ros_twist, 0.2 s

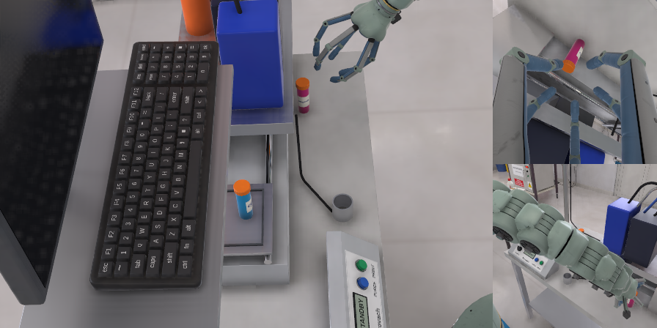R 70 -659 160, 44 -41 -80, 83 52 19, 65, tips 0 -39 191, 37 -12 192, 23 31 192, -23 31 191, -37 -12 191. Camera 1037 238 1381, -39 -51 -76, -72 68 -9

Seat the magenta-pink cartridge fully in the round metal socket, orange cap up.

twist: {linear: {x: 0.011, y: -0.066, z: -0.076}, angular: {x: -0.01, y: -0.03, z: -0.04}}
gripper: {position: 0.065}
thumb: {thumb_x: 0.000, thumb_y: 0.000, thumb_z: 0.000}
index: {index_x: 0.000, index_y: 0.000, index_z: 0.000}
middle: {middle_x: 0.000, middle_y: 0.000, middle_z: 0.000}
ring: {ring_x: 0.000, ring_y: 0.000, ring_z: 0.000}
little: {little_x: 0.000, little_y: 0.000, little_z: 0.000}
